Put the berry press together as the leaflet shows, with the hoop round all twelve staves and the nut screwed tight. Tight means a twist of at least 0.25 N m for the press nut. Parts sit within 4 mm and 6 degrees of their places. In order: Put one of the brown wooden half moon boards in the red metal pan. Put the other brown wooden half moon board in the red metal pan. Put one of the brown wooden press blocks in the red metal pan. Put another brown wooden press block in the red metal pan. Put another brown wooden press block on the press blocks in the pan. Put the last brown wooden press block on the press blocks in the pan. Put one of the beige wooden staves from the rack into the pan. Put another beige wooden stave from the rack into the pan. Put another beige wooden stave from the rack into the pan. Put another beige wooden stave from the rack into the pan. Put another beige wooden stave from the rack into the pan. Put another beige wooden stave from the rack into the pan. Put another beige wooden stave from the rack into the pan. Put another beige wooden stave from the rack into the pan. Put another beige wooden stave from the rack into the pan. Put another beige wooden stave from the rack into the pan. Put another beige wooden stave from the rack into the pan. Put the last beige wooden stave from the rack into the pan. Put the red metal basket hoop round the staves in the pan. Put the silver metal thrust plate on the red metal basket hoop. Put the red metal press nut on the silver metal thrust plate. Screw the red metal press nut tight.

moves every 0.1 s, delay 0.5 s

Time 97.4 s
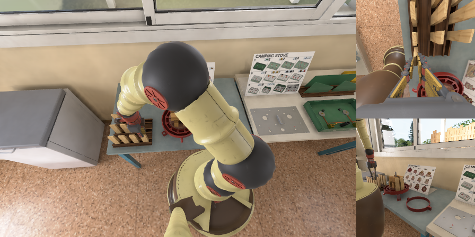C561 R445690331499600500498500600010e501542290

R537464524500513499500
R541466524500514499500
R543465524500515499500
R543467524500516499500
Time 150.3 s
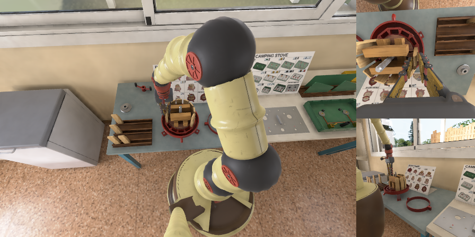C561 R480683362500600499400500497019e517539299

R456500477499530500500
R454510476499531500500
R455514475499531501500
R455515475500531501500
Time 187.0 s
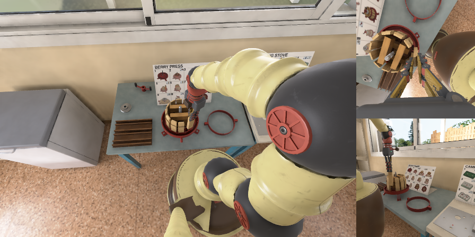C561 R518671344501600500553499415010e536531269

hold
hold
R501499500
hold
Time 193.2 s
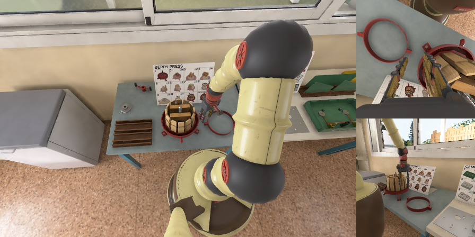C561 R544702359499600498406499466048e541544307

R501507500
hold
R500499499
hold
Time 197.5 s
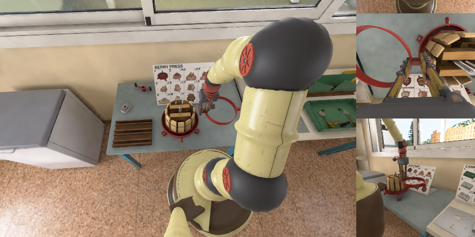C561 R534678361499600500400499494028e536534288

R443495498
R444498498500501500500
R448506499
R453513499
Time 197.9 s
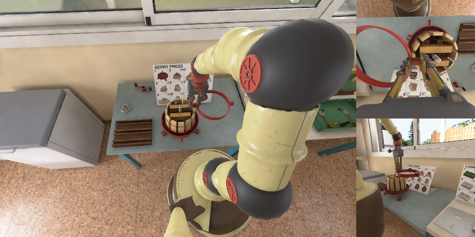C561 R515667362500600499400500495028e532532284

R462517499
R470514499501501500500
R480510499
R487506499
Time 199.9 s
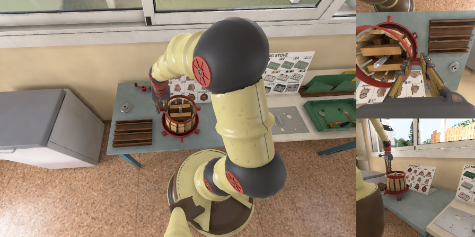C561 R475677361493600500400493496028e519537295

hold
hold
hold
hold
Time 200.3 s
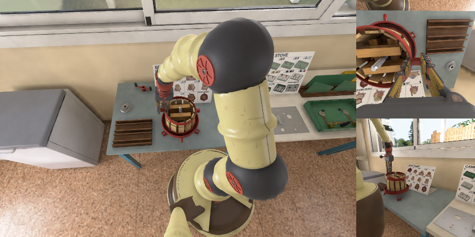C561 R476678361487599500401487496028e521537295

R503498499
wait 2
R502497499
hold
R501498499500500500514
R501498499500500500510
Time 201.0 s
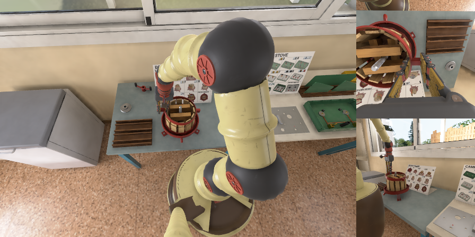C561 R476679361487599500401487495028e521537295

hold
hold
hold
hold
R502499500
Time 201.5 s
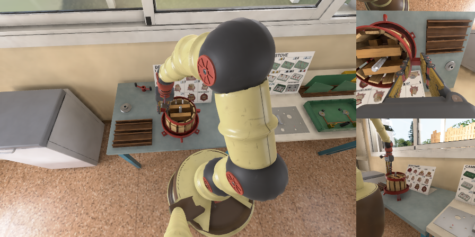C561 R476679361485599500401485496028e521537295

hold
hold
hold
R501487499
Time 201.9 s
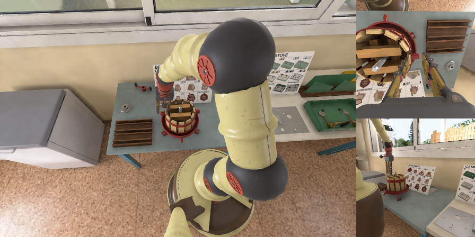C561 R476678361486599500401486496038e521537295

R499474500500500500522
R494461503500498500500
R486459506500496499500
R473476513501493499500
R463500517501490498500
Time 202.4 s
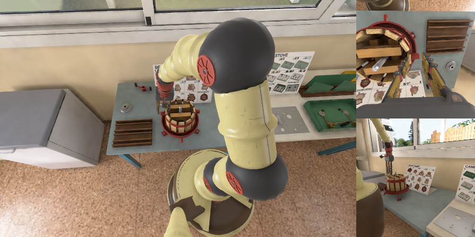C561 R476678361487599500401487496038e521537295

R459521520500489498500
R460527521501489498500
R462530519501490499500
R462529518502490499500
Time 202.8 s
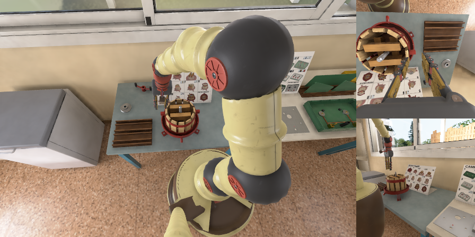C561 R472664363487599500401487492040e521534291

R462530517502490499500
R462529517501489499500
R462529517501489499500
R461529518501490500500
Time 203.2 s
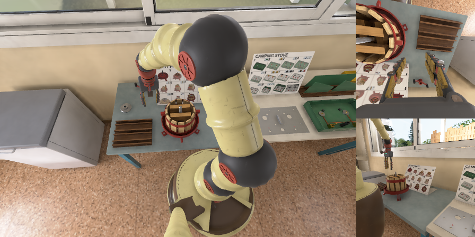C561 R456672371491600499403491477060e509542305

R460530518502490500500
R459530518502490499500
R459530518501490499500
R460530517501489499500
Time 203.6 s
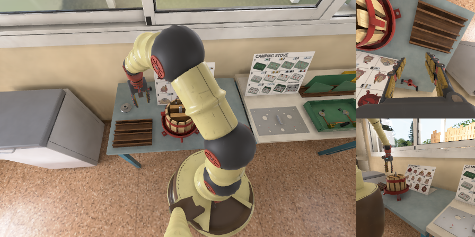C561 R440685379495600498408494462060e495554317

R463529517501490500500
R465527516501491500500
R471522514501492500500
R476518512501493500500
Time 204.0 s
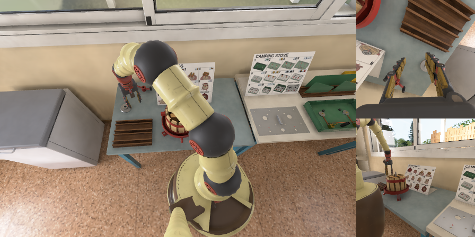C561 R423698386498600499414497449060e481570326

R483512508501495501500
R489508505501497501500
R495503502
hold
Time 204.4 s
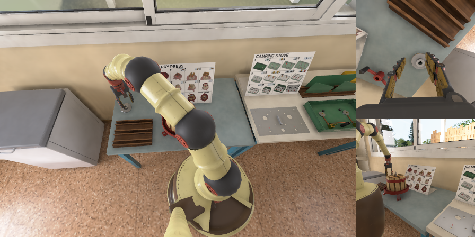C561 R408710393500600498422499438060e470587332

hold
hold
hold
hold
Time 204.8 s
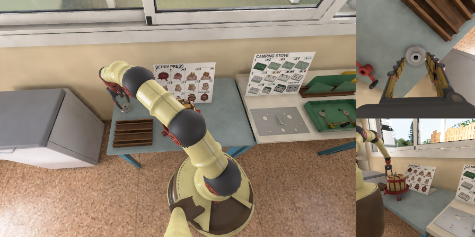C561 R401716396501600499426500433060e467594334

R501497500
hold
R501497500
hold
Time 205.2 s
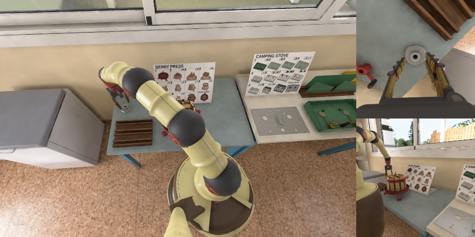C561 R401716397500600499426500433060e467594334

hold
R500506500
R500515500
R500521499
R501520499500500500460
R501515499500500500460
R502510500500500500460
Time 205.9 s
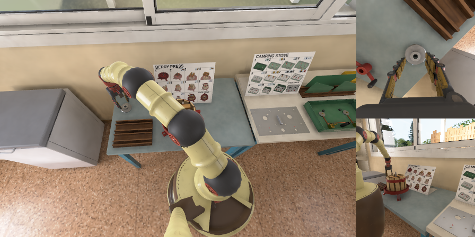C561 R401716397500600499426500433060e467595334

R502503500
R502500499501500501460
R501498499501500501460
R501498499500500500460
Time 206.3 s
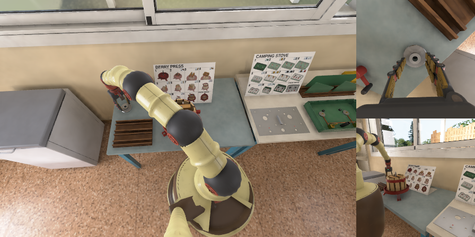C561 R400724397501600499426500433060e465601335

hold
hold
hold
hold
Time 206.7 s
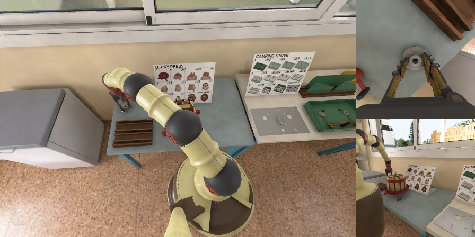C561 R400727397500600500426500433037e465602335

R505487498
R511474496500501500500
R522462494500502501500
R534458490500504500500
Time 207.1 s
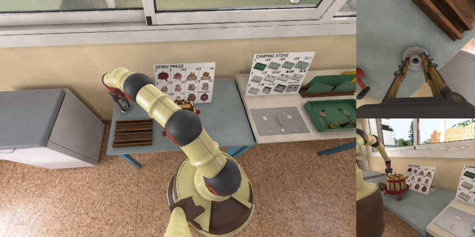C561 R400727397500600499426500433037e465602336

R541461488500505500500
R543465486499505499500
R545469485499505499500
R545469485499506499500
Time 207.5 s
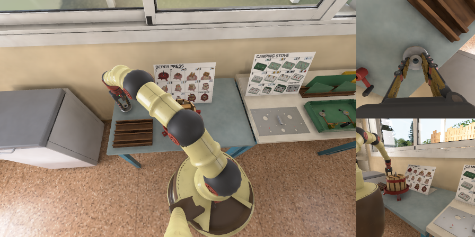C561 R405719395500600499425500434036e469593333

R545468485500506499500
R545468484499506499500
R545468485499505499500
R546469486499505499500
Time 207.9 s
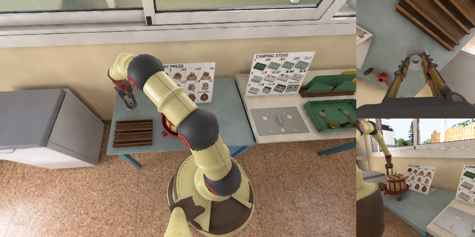C561 R421705390499600500420499439036e480574328

R545470487500506499500
R545470486500506499500
R545470485499506499500
R546470484499505500500
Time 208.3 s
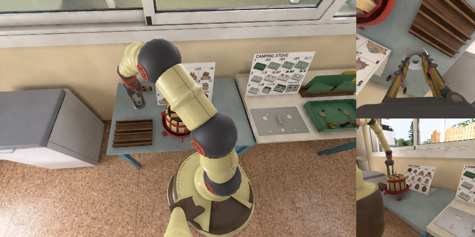C561 R439693384499600500416499446036e492559321

R547470484499506500500
R547470483500506499500
R548470483500506499500
R549472483499505499500
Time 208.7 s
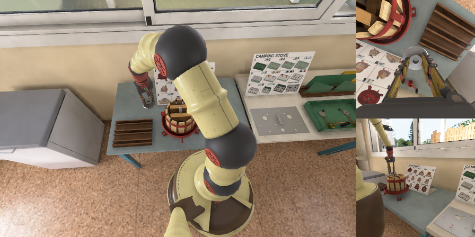C561 R457682378500600500412500453036e505547312

R549478484499506499500
R547485485499506499500
R542492487500505499500
R535495490500504499500
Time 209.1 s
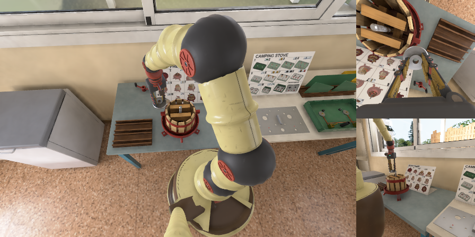C561 R476671371499600500408499461036e518538300

R526497493
R517497496500502499500
R509498498
R504497499
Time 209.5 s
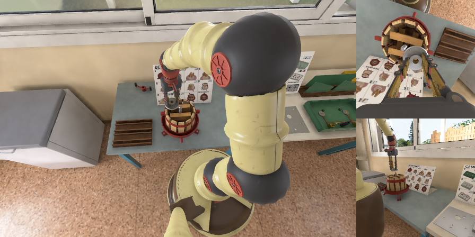C561 R494665365499600500405499468036e527533289

hold
hold
hold
R501499500
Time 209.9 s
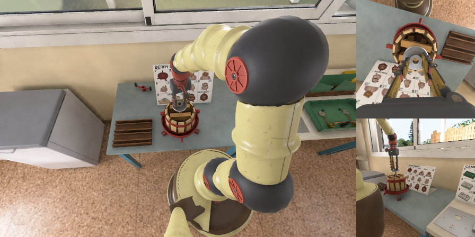C561 R501665363500600500404500471036e529532286

R502501500
R502503499
R502503499
R501503499
R501503499
R501504499
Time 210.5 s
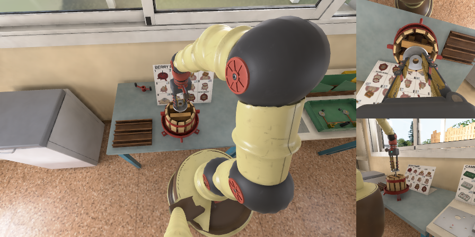C561 R502666363500600500404500471036e530532286

R502504499
R502504499
R501503499
R501503499
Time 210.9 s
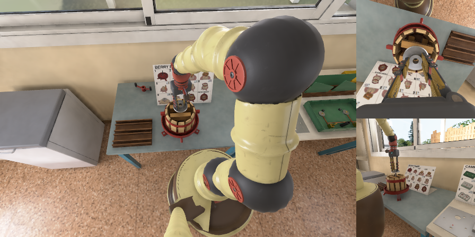C561 R502668363500600500404500471036e529533288

R501503499
R501504499
R501504499
R501503500
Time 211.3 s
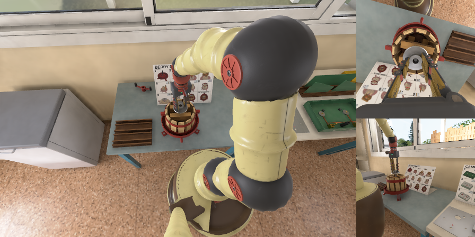C561 R502671363500600500404500471036e529534289

R502503500
R502503500
R501503499
R501502500
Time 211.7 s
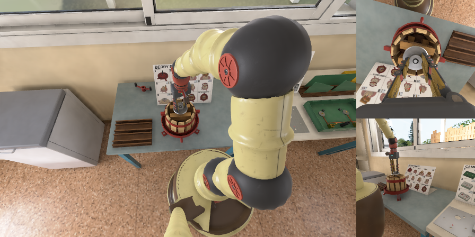C561 R502673363500600500404500471036e528534291

R501503500
R501503500
R501503499
R501502500
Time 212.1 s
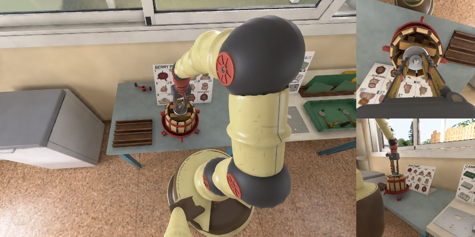C561 R502676363500600499404500471036e528535292

hold
hold
R501498499
hold
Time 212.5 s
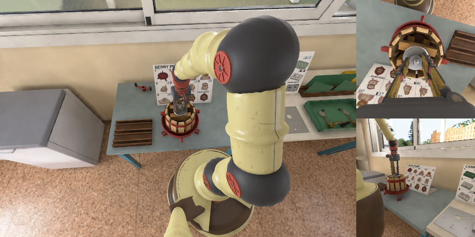C561 R502678363500600500404500471036e527536294

hold
R501499499500500500514
R501499499500500500512
hold
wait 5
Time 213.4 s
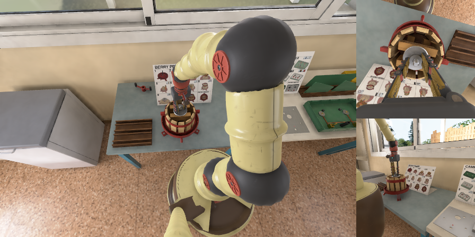C561 R502679363500600500404500471037e527536294

R501486499
R501472499
R501457500
R500449501499500500510
R495446506499498500500
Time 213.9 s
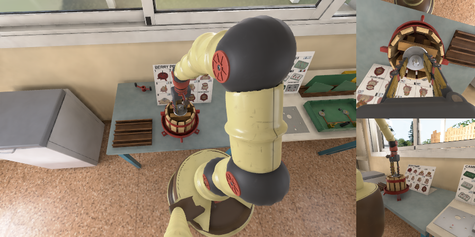C561 R502679363500600499404500471048e527536294

R489450513500496500500
R479467524500492500500
R470486534499489500500
R465505539499487500500
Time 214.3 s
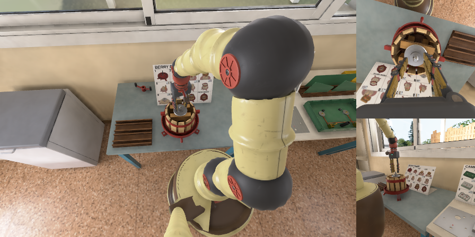C561 R502667363500600500404500471048e530532285

R464514539500487500500
R464517536500487500500
R464517534501487501500
R464516535501486501500
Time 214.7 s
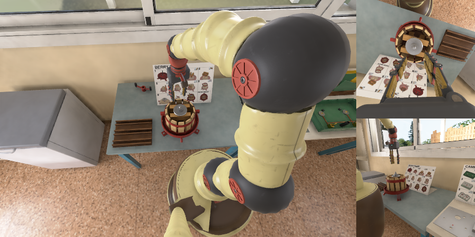C561 R495650371500600500407500463058e527531289

R465515537501486501500
R465516539501487501500
R465517539501487501500
R465517538501487501500
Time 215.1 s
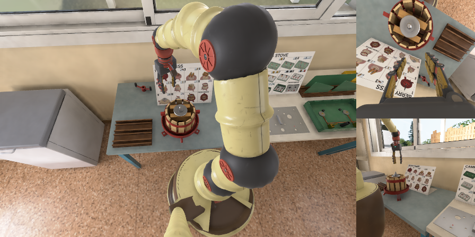C561 R481655386501600498415500447058e518538305

R465517537501487501500
R465518537501487501500
R465520537501487501500
R465522538502487501500
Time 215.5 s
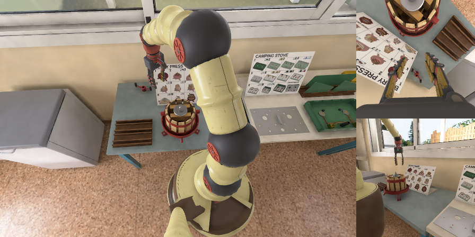C561 R466662402501600498427500432058e508549321

R466523537502488501500
R468526534501488501500
R471530531501489501500
R475538526501490501500
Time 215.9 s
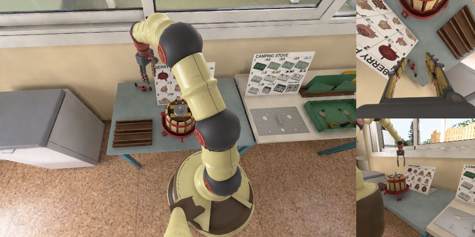C561 R452670417501600498441499419058e498564336

R479544520501492501500
R486549513501495501500
R493549508502497501500
R499544503
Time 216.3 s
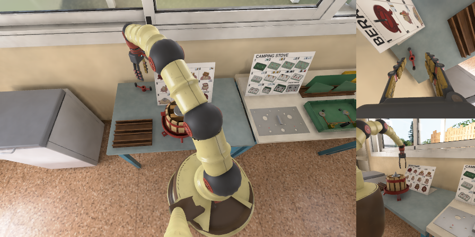C561 R439680432502600498456499410058e488585348

R501536500
R502526498
R502516498
R502507498500500501500
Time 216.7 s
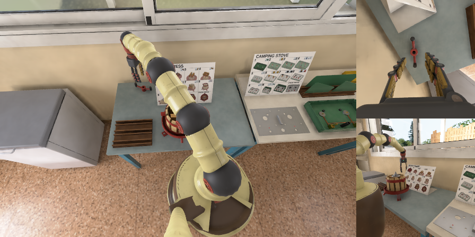C561 R431699440502600498465499406058e483606354

hold
hold
hold
hold
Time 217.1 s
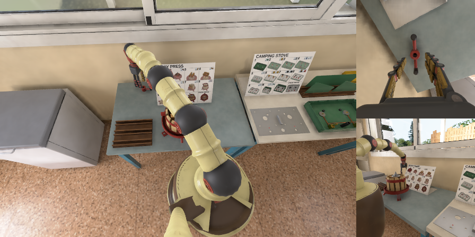C561 R430713440501600499466500406058e482613355

hold
R502498498
hold
hold
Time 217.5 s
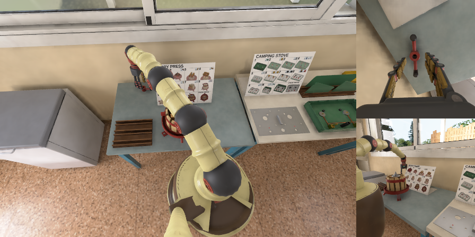C561 R431714441501600499466499406058e482613356

hold
R502506499
R502515500500499500500
R502521500
R502519500501499500460
R502514499501499501460
R502509498500499501460
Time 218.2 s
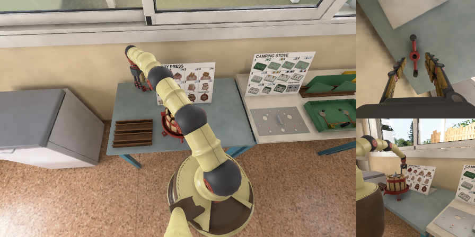C561 R430715441501600499466500406058e482614356

R502503498500500500500
hold
R501498499501500500460
R502498499500500500460
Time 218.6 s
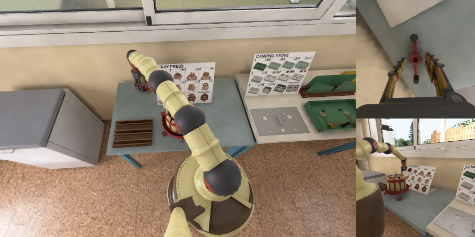C561 R431724441501600499467500406058e482620356

R502498498500500500462
hold
hold
hold
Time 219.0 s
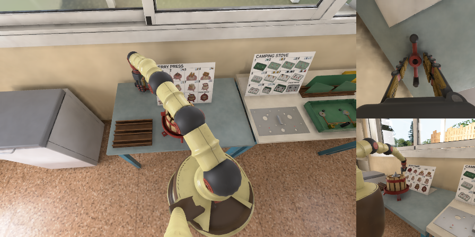C561 R431725441501600500467500406038e482621357

hold
R502485499
R503470499
R503450499
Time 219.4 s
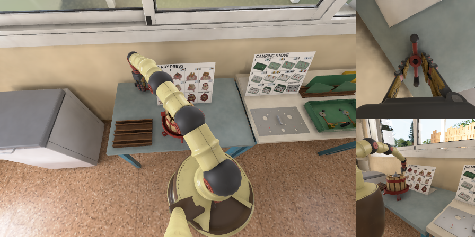C561 R431725441501600500467500406036e482621357

R504440497
R503437496
R503439495499499500500
R508442491499497500500
R514443486500495500500
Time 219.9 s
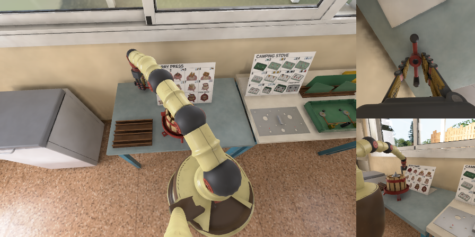C562 R432716440501600500467500406036e483613355

R521447478500493500500
R526454471500491500500
R533469464499489500500
R539482459499488500500
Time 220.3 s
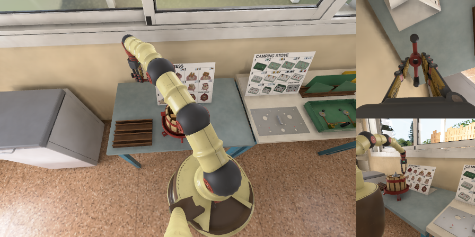C561 R433692439501600499469500405036e485597352

R542490457499487499500
R542490458499486499500
R541490457499486499500
R540490456499486499500
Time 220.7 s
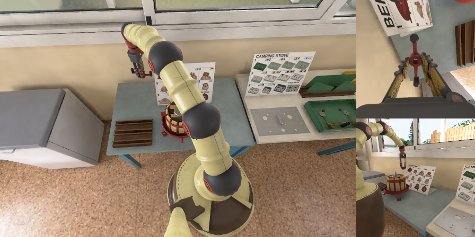C561 R442675428500600501481501402036e493573342

R540489455499486499500
R541488456499486500500
R541488457499487500500
R541489458499487499500
